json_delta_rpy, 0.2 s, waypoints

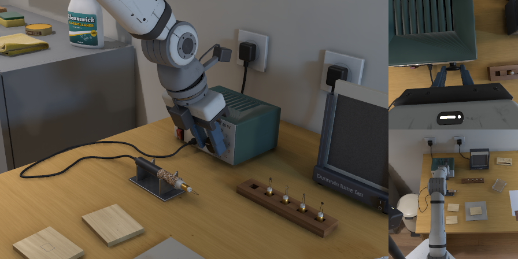R 587 504 42, 33 27 -90, 70 -72 4, 33. Camera 556 -315 439, 0 91 -41, 100 1 3

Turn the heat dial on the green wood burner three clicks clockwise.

{"arm": {"position": {"x": 0.5, "y": -0.5, "z": 0.7}, "rotation": {"roll": 13.2, "pitch": 12.3, "yaw": 1.0}, "grip": 0.23}}
